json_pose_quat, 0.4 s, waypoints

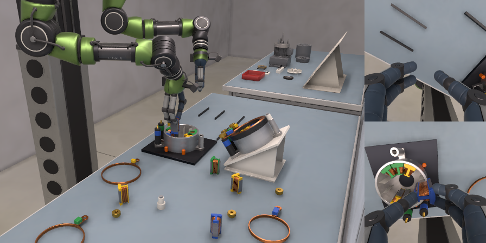R 347 -71 939, 0 -1 -100, -25 -97 1, 20, tips 0 -19 145, 12 19 146, -12 19 147. L 362 259 951, 0 0 -100, 22 -98 0, 26, tips 0 22 146, 12 -21 147, -12 -21 147. Base. Camera 623 -1099 1365, -22 90 -38, 97 24 0
{"right": {"position": [0.347, -0.071, 0.939], "rotation": [0.004, 0.992, -0.124, 0.001], "gripper": 0.020, "thumb": [0.000, -0.019, 0.145], "index": [0.012, 0.019, 0.146], "middle": [-0.012, 0.019, 0.147]}, "left": {"position": [0.362, 0.259, 0.951], "rotation": [0.001, 0.994, 0.109, 0.000], "gripper": 0.026, "thumb": [0.000, 0.022, 0.146], "index": [0.012, -0.021, 0.147], "middle": [-0.012, -0.021, 0.147]}, "base": [0.000, 0.000, 0.000]}

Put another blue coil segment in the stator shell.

{"right": {"position": [0.342, -0.054, 0.932], "rotation": [0.001, 0.992, -0.127, 0.001], "gripper": 0.006, "thumb": [0.000, 0.002, 0.136], "index": [0.012, 0.002, 0.140], "middle": [-0.012, 0.002, 0.140]}, "left": {"position": [0.362, 0.258, 0.951]}}
